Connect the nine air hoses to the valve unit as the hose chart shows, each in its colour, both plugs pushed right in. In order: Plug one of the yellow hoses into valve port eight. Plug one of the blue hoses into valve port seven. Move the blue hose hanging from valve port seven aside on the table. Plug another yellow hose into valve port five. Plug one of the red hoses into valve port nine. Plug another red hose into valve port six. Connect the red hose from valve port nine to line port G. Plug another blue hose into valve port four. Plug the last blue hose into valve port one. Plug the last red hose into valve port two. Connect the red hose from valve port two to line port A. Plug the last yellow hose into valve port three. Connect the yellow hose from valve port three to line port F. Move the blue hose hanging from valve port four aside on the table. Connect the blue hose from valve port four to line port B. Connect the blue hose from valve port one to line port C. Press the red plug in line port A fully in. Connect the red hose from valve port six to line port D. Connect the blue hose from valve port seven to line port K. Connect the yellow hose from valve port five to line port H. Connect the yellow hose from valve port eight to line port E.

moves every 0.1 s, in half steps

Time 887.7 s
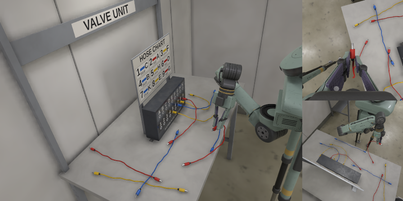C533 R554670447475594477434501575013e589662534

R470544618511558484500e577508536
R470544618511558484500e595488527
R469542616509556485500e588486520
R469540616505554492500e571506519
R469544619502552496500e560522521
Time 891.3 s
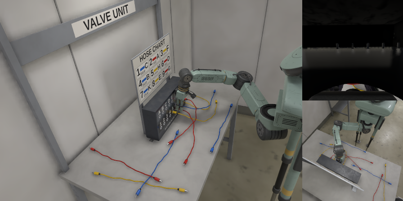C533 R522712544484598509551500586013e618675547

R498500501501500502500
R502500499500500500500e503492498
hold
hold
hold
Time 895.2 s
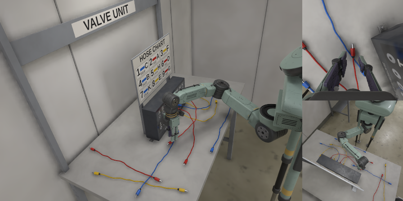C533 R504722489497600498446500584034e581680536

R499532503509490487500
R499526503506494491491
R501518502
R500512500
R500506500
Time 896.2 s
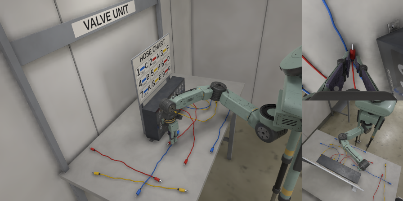C533 R504728490504600503441500581014e577681534

hold
hold
hold
hold
hold
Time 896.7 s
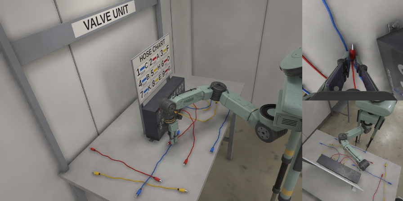C533 R504728490504600503441500581013e577681534

hold
R501476502500502500500e506478498
R505452508500506500500e514450496
R518434529501516502500e534434502
R530432552499530503500e553446514
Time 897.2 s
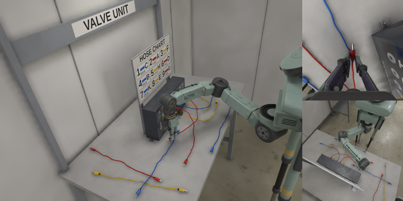C533 R505720492504600504446499584013e581673534

R543438572497544502500e567464524
R549448582498552501500e574474527
R551454588499556503500e579474524
R553456587499560503500e578476519
R552458586499560503500e574476513
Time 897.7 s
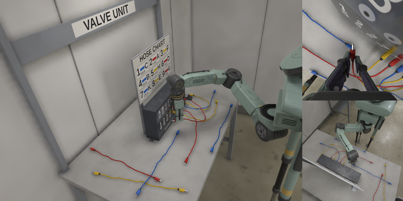C533 R518706514501600500491500600013e601665541

R550458587501560502500e569480508
R552454590501558502500e562490508
R554454589501554502500e558490506
R548458588501544502500e550486501
R539464582501532502500e538484497
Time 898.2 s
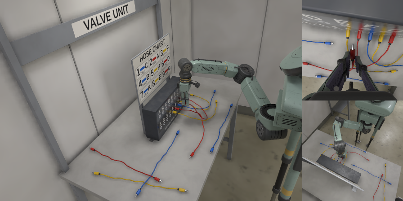C533 R531695535499600500537500593013e618661542

R520474573500518500500e515490498
R500486559502508499500
R485498540
R482504521
R488502507
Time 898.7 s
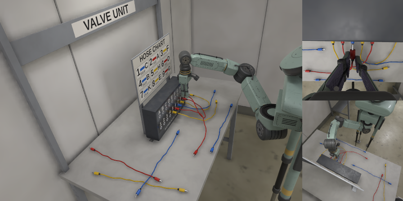C533 R532691551499600500548500588013e617660542

hold
R498500501
hold
hold
hold
R495500503
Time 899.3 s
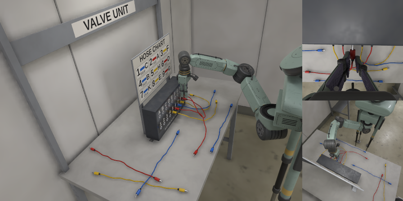C533 R531691551499600501548500588013e617660542

R492502505
R490502506499500498500
R490500506
R490500506
R489500505
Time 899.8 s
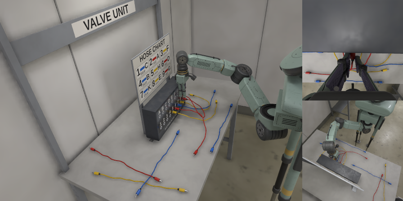C533 R529691553500600500548500588013e613661542

R489500505
R488502507
R486502509
R486500509500500504500
R484502508
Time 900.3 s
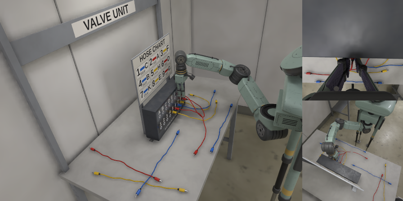C533 R527691554500600500548500588013e611661541

R480502510503502505500
hold
R493500504502500503500
R497502502501500502500
R500500500
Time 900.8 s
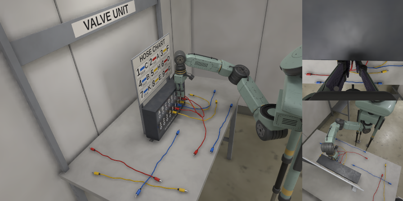C533 R526691554500600500548500588013e610661541

Re506494498
hold
hold
R498500501500500500512
hold
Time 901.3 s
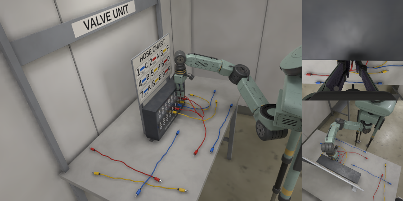C533 R526691554500600500548500588015e610660541

hold
hold
hold
hold
R502498499
R508478495
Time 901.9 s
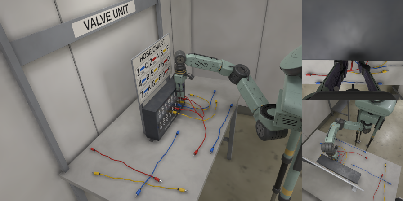C533 R526690554500600500548500588026e610660541

R515458486
R518456461501510502500
R513472438502526503508e524472490
R493504422503544505500e517476489
R473536420503558505500e502484492
